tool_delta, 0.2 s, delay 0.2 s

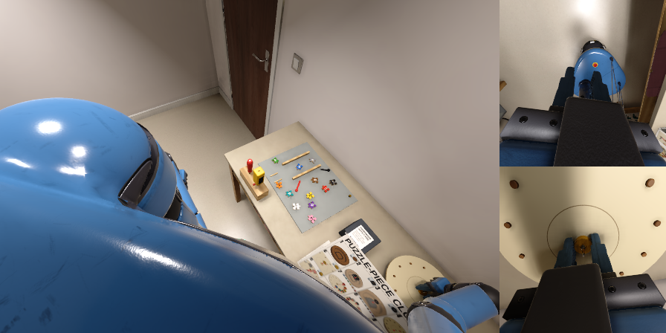R 711 891 -55, 0 100 0, -38 0 93, 26. L -306 743 337, 0 100 0, 99 0 15, 26. Base. Camera 938, 0 85 52, 100 0 0

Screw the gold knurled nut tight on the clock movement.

R499500499500500500515 L500500500 B500500500
